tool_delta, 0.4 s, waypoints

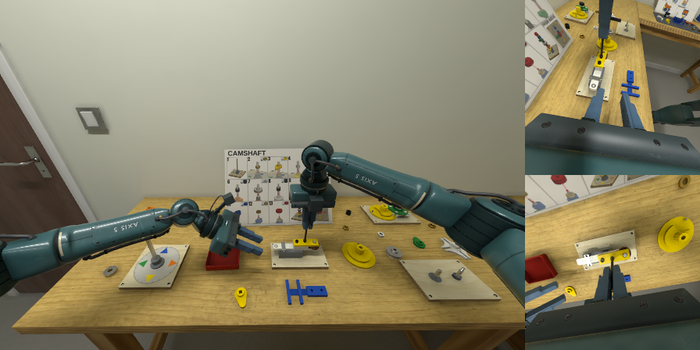R 129 355 381, 0 100 -1, 100 0 2, 4. L -13 388 336, 85 53 1, 1 0 -100, 30. Base. Camera 1313, 0 46 89, 100 0 0

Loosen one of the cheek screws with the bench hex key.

R500501505500500497496 L500500500 B500500500
